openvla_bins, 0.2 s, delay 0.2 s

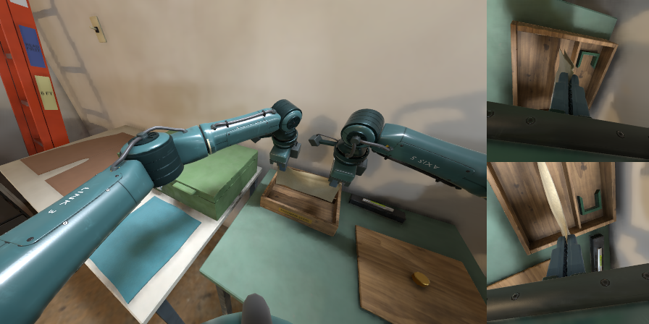R 275 60 491, 16 62 77, 47 -74 49, 2. L 136 15 554, 17 61 77, 46 -74 49, 2. Base. Camera 481, 0 -83 -56

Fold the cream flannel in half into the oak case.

128 128 128 128 128 128 0 128 128 128 129 128 128 0 128 128 128
